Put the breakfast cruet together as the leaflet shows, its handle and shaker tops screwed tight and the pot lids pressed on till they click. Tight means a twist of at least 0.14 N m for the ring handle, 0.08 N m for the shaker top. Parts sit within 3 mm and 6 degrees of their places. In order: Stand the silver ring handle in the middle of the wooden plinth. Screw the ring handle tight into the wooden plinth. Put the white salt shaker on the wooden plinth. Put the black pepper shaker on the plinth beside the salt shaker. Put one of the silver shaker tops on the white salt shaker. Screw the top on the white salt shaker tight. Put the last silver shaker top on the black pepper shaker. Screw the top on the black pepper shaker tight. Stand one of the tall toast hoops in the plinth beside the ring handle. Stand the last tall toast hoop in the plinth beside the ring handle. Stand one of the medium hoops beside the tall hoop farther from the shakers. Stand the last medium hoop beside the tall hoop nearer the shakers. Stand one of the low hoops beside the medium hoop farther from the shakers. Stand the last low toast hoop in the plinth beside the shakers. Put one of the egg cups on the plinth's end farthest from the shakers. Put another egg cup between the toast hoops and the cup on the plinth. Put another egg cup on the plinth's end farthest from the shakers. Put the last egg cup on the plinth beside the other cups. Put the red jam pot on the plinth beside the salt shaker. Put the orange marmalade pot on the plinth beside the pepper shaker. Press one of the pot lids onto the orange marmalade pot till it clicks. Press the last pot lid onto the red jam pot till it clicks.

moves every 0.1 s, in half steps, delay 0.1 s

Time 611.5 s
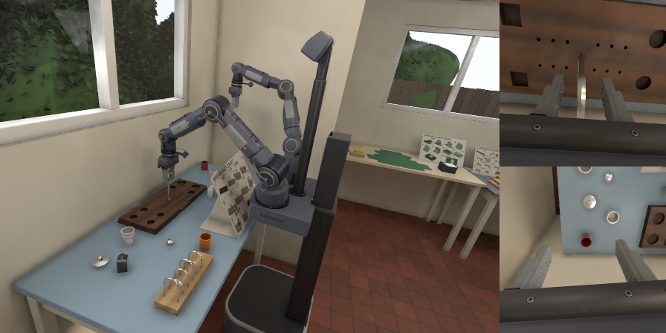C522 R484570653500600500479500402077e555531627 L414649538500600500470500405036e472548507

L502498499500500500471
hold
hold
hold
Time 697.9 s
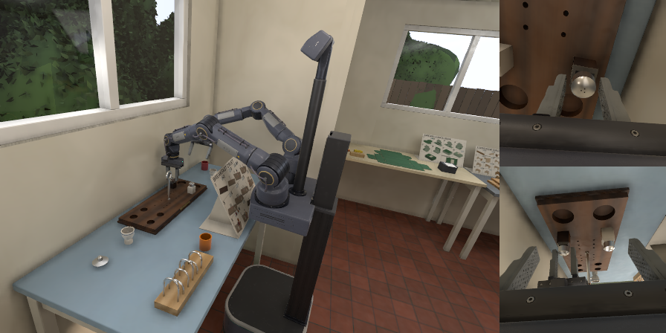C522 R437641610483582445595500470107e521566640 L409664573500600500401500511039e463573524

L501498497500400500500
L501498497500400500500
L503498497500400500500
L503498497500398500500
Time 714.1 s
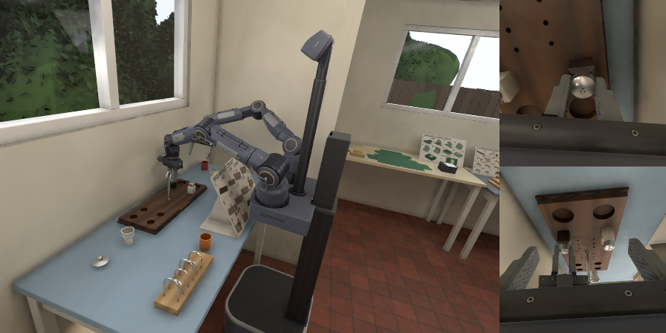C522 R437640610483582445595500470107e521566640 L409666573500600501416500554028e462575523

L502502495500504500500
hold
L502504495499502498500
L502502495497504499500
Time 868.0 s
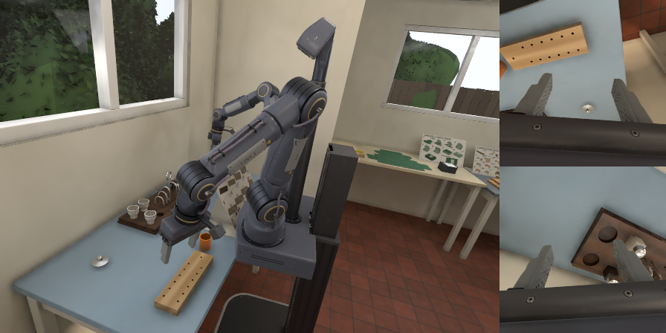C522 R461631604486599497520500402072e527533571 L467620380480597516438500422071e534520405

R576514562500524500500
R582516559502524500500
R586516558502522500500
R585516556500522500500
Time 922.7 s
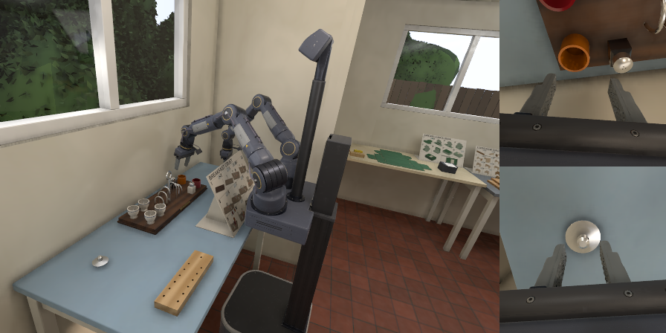C522 R478670648501600499477499403040e523553623 L418648584479597513448500415062e489559537

R501504497501498502500 L495438413497488493500
R501504497501498502495 L497442408497488493491e506454461
R503502497 L497446408494488491500
R504502498 L496452411494488491494
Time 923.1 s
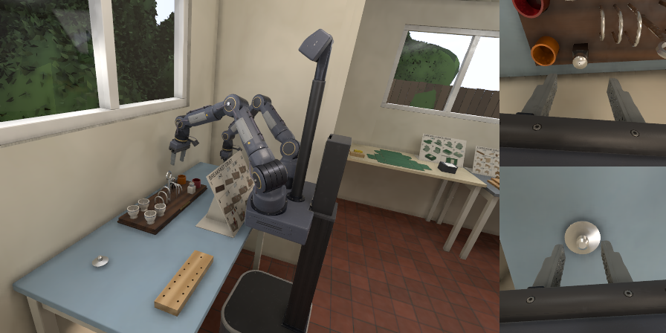C522 R478671647500600499478499402043e523553623 L416635566483598509456501410056e490547528

R502504499502500499505 L492464406495488493500
R499502498 L491474402497488493497
R500502496 L488488401497490493500
R501502497 L483498399498490494500
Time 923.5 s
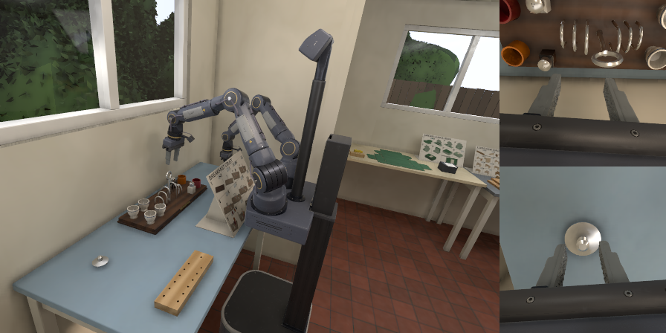C522 R478672647501600500478500402038e523554623 L414627545488599505464501407051e490540518

R501504497 L479504396498488494500
R499504498501500502503 L477506395497488493495e470502469
L476506399497490493500
R501502497500500500495 L480504402498490494500
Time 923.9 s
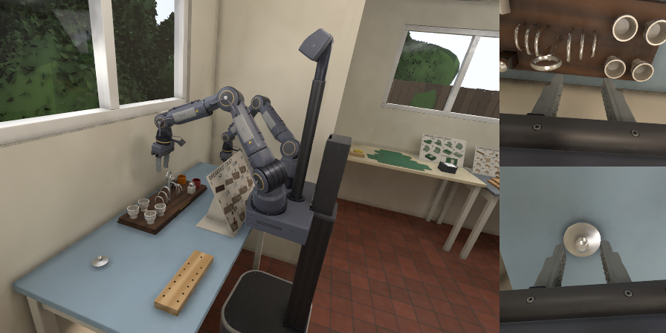C522 R478673647500600500478500402041e522554623 L410629523493600502472500404046e485538509

R501502497 L481508400498490496500
R501502497 L480514402498490496497
R501502497500500500505 L478520410498490496500
R502504499 L475524411499490498500e463526474
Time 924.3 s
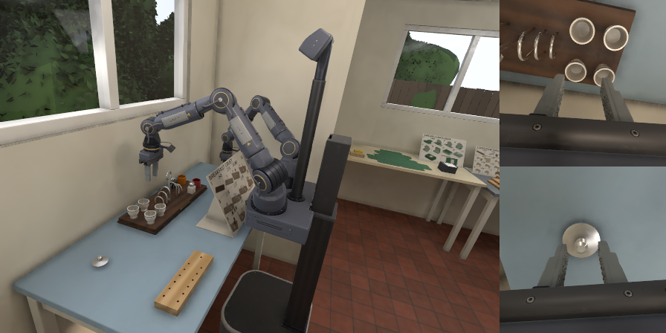C522 R478674647500600500478500402036e522555623 L405631502497600501479500402043e479539501

L476530410500492500500
R502502499 L477532406500492500500
R502502499 L478534403499492498500
R502502499501500502503 L479534405499492498503
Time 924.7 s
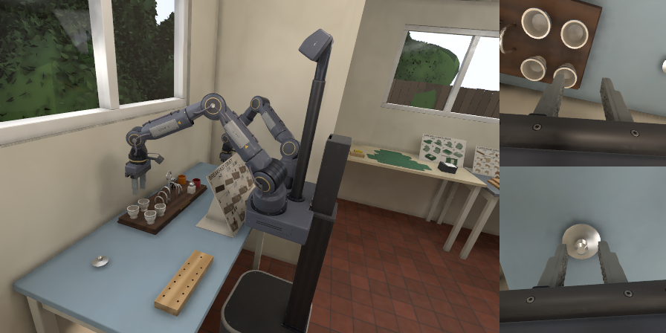C522 R478675647500600500478500402036e522555623 L399638481498600501486501401043e471544493

R502502499 L479534407500492500500
R502502499500500500495 L478534408500492500500
R502504499 L478532408500492500500e462548459
R500504500 L477532406500492500494
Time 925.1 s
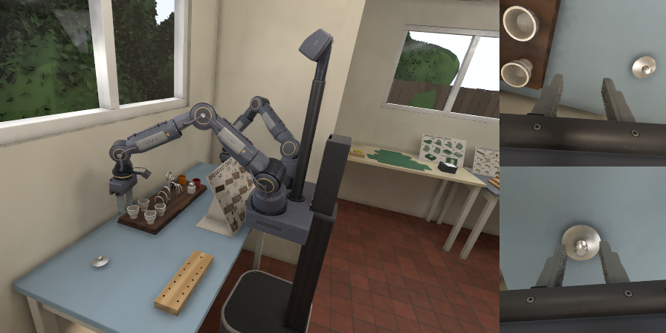C522 R478676647500600500478500402038e521556624 L394646461499600501492501400046e463552483

R502504499 L478532408500492500500
R502502499 L478534408500492500500
R502502499 L477542412500490500504
R500502500 L478550425500490500500
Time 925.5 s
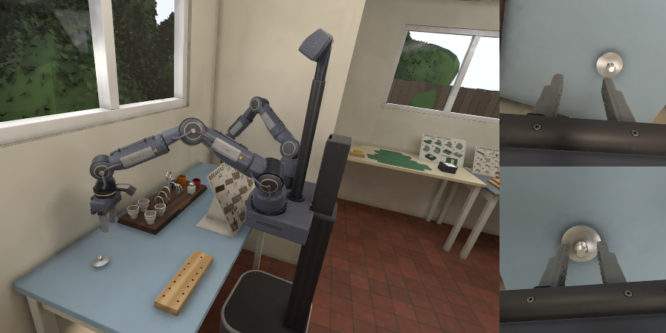C522 R478677647500600500478500402034e521557624 L388654440500600501498501400042e455565472

R501504502 L484560444498492501500
L492560471498496501500
R503502501 L498546486498496501500
L501528491
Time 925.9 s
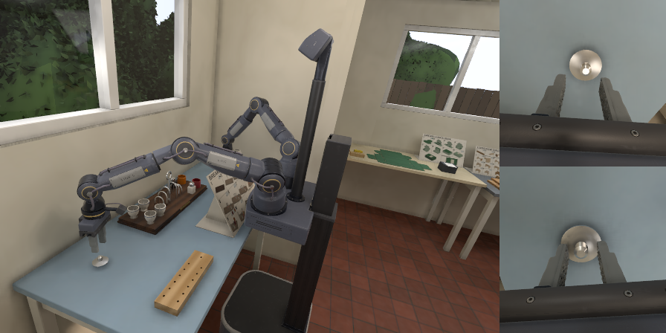C522 R477678647500600500478500402034e521557624 L385667430501600500504500400040e451580463

L502514495
L502502499501500502500
L503498501
hold
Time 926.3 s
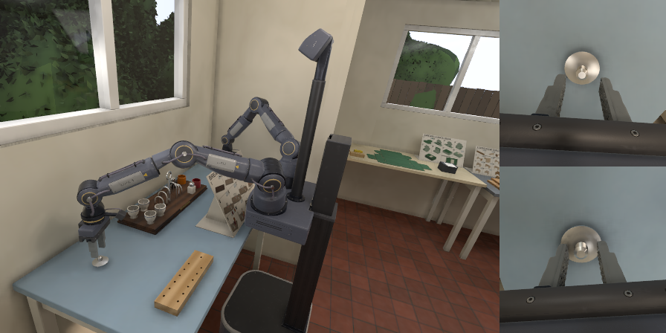C522 R477678647500600500478500402034e520557624 L385670429500600500505500400040e450583461

hold
hold
R503500501 L503496503
hold
hold
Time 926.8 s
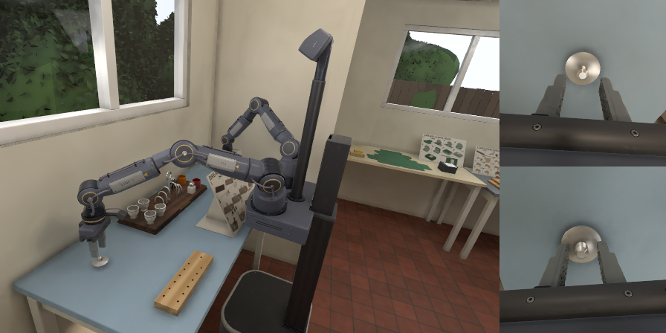C522 R478678647500600500478500402034e520557624 L385670429500600500504500400040e450583462

L503498501
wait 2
R503500501 L504514500500500500496
L506532500500500500493
L506540500
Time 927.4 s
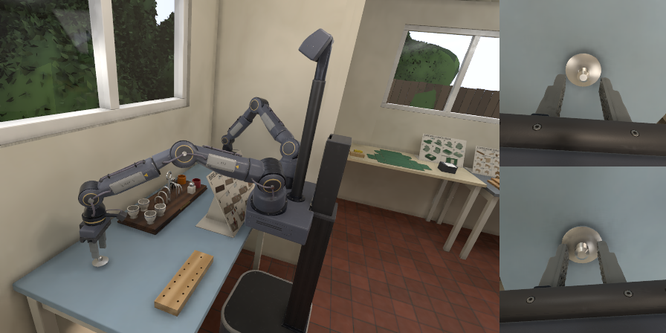C522 R478678647500600500478500402034e520558624 L385672429500600500504500400040e450583462

L504534500
L504518498
L502504499
hold
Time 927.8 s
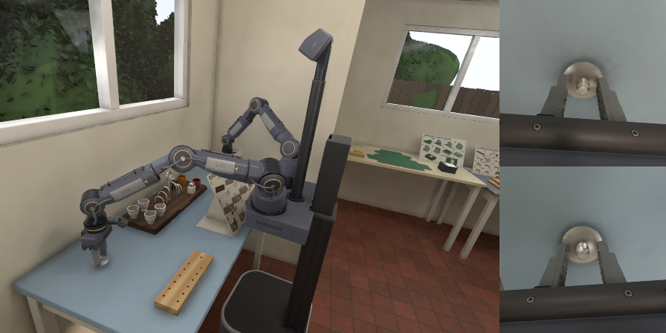C522 R478678647500600500478500402034e520558624 L386678429500600500504500400033e450587461

R503500501 L503498501
hold
hold
hold
R502498499500500500466 L503498501500500500467
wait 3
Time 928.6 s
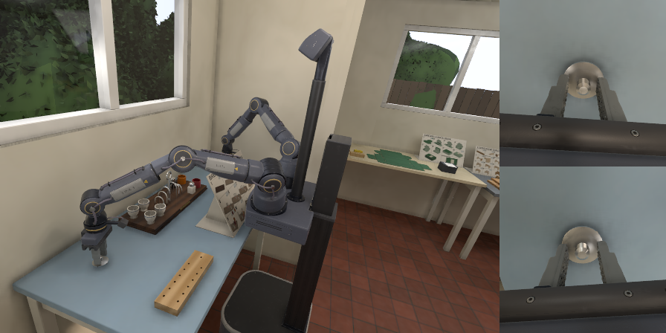C522 R478678647500600500478500402028e520558624 L385679429500600500504500400028e450587461

hold
hold
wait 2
R502480499 L504482500
R498460496 L505464502
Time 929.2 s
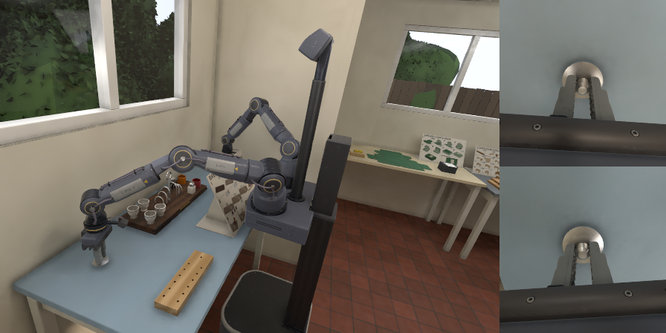C522 R478678647500600500478500402015e520558624 L385679429500600500504500400016e450587461

R492440490 L504446505
R484432481 L506438510e506462519
R463442461 L515434526500504500500
R444462447500498500500 L524440544500508500500
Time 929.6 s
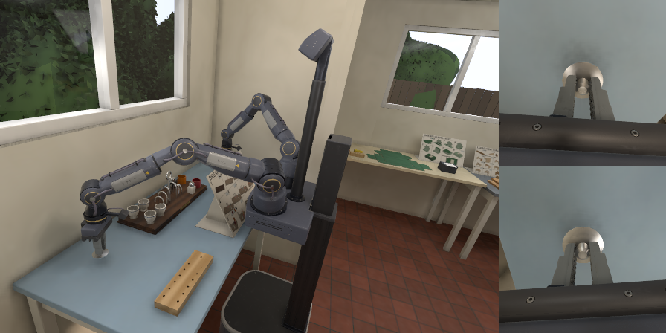C522 R475667645500600500478500402015e524550621 L386668430500600500504500400016e451579463

R435474440500496500500 L530450559500508500500
R431480435 L535462566499510498500
R434484434498498501500 L536470567499510498500
R435484431498496501500 L535472570500510500500
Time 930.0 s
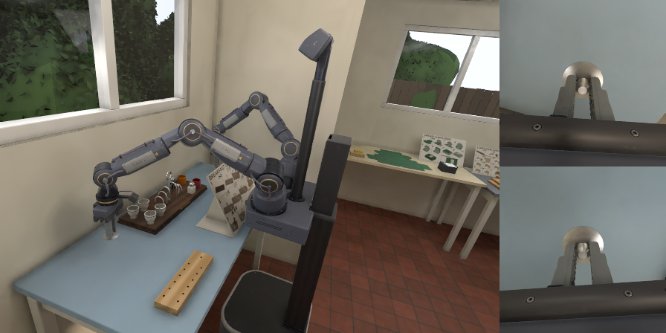C522 R461660632500600500480500402015e517549613 L392658442500600500498500400016e456564473

R433484432501496502500 L537470569500510500500
R430484434501496502500 L537470569500510500500
R429482432 L538472571500510500500e531460544
R432482435500498500500 L537474569499510498500
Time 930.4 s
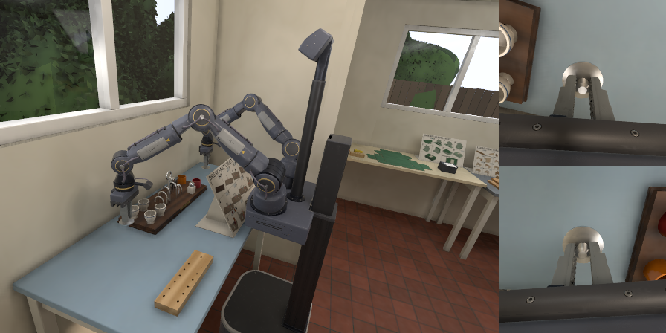C522 R446657617500600500483500401015e509552605 L400652458499600500490500400016e463552481

R434482434500496500500 L537472569499510498500
R434484434 L535472570500510500500
R432488433501496502500 L538472571500510500500
R432496435 L539474568502510499500
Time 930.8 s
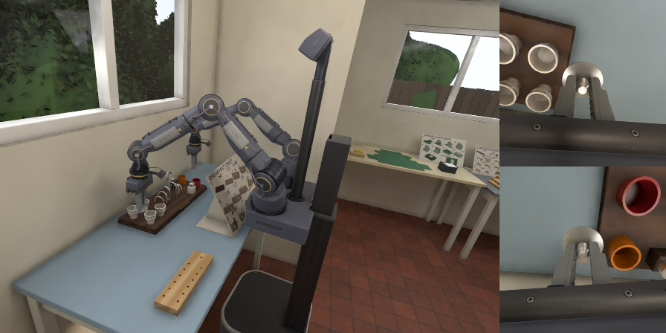C522 R431653603500600500485500401015e500559596 L407646473500600499482499402016e471543489

R444512443 L533476560502508499500
R464528460 L526480548500506500500
R483534479 L520484537500506500500
R498528496 L514490523
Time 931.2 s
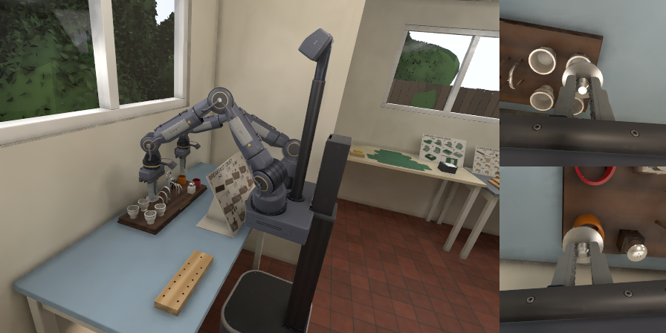C522 R418656590500600500486500401015e492570587 L414641486500600500476500403016e478537494

R503514501 L509494511
R504506500
hold
R503498501
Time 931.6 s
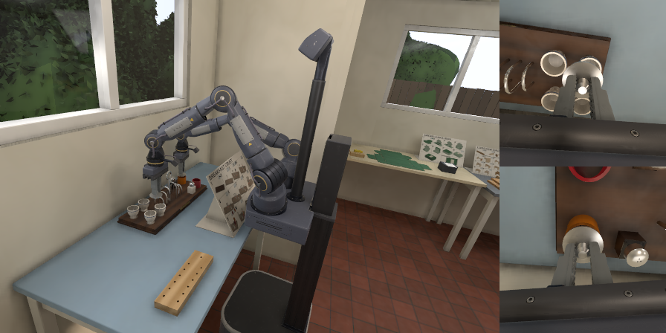C522 R418660589500600500486500401015e491572587 L415640489500600500475500403016e480536495

hold
hold
R503500501
R503502501
R504504500
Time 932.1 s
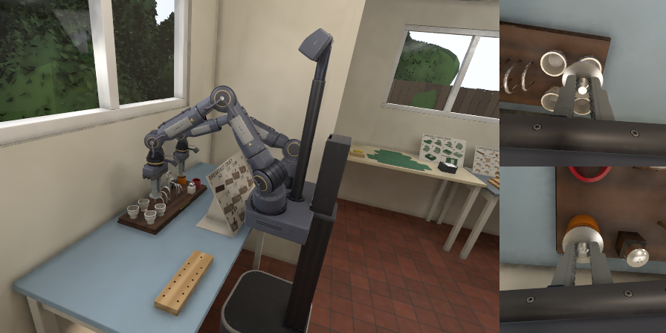C522 R418660590500600500486500401015e491573587 L415640489500600500475500403016e480536495

R504504498
R504502498
R503502501
R503504501
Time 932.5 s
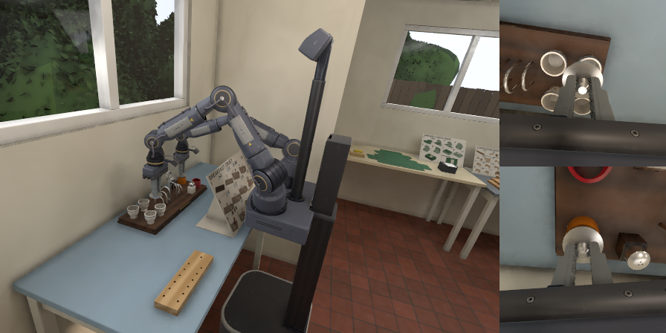C522 R418661589500600500486500401015e491573587 L415640489500600500475500403016e480536495

R503504501
R503502501
R502502499
R502504499
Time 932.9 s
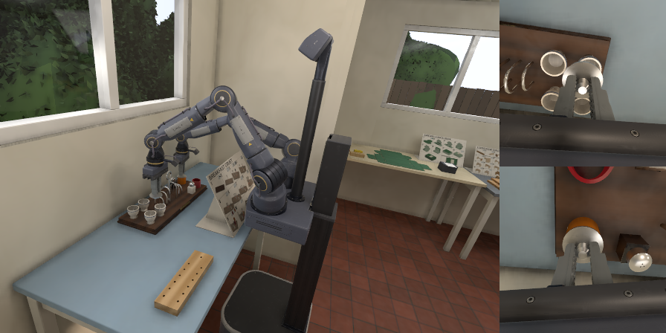C522 R418662590500600500486500401015e491574587 L415640489500600500475500403016e480536495

R502506499
R503498501
hold
hold
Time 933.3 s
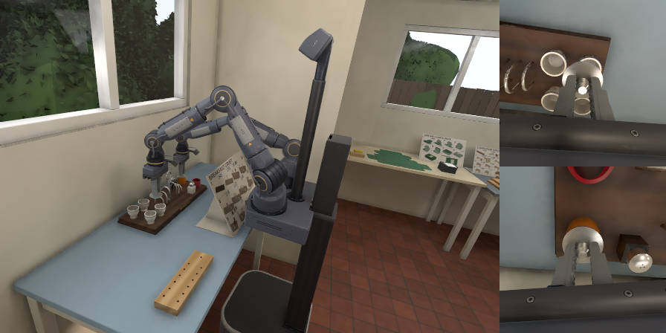C522 R418663590500600500486500401015e491574587 L415640489500600500475500403016e480536495

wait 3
R502498499
R502502499
R502506499
R502512499
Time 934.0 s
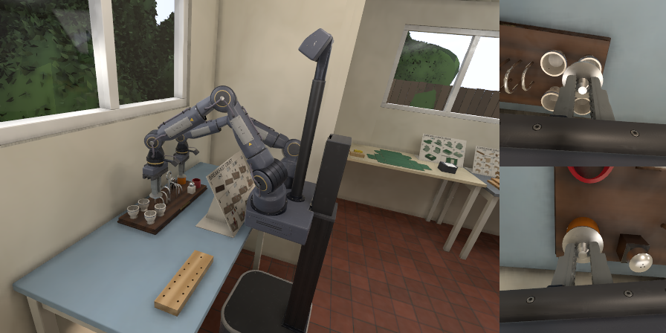C522 R418663590500600501486500401015e491574587 L415640489500600500475500403016e480536495

R503516501
hold
R503518501
hold
hold
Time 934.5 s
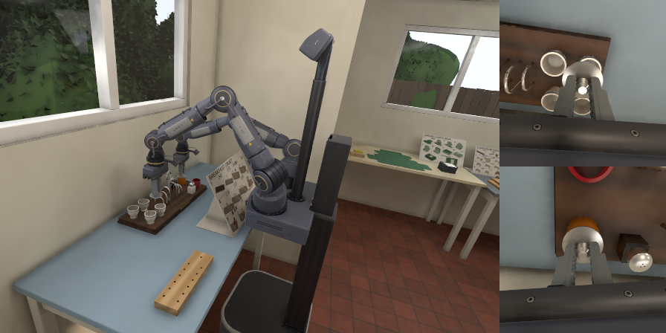C522 R418663590499600500486500401015e491574587 L416640489500600500475500403016e480536495

R504518500
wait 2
R504514500
R504510500
R505506502
R503502503
